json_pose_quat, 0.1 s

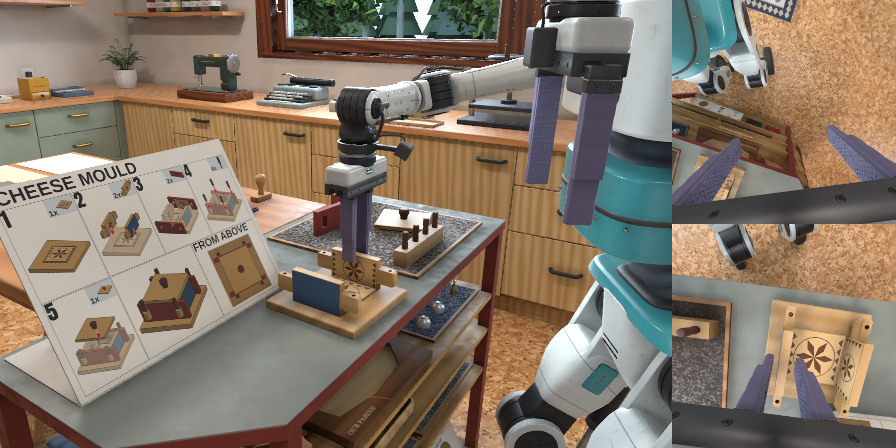R 481 -82 81, 0 0 -100, 50 87 0, 32. L 262 271 305, 0 0 -100, 0 100 0, 128. Base. Camera 446 824 462, 7 -94 -34, -100 -8 0
{"right": {"position": [0.481, -0.082, 0.081], "rotation": [0.001, 0.259, 0.966, 0.001], "gripper": 0.032}, "left": {"position": [0.262, 0.271, 0.305], "rotation": [0.000, 0.000, 1.000, 0.000], "gripper": 0.128}, "base": [0.000, 0.000, 0.000]}

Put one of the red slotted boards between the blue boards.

{"right": {"position": [0.482, -0.094, 0.120], "rotation": [0.001, 0.280, 0.960, 0.000]}}
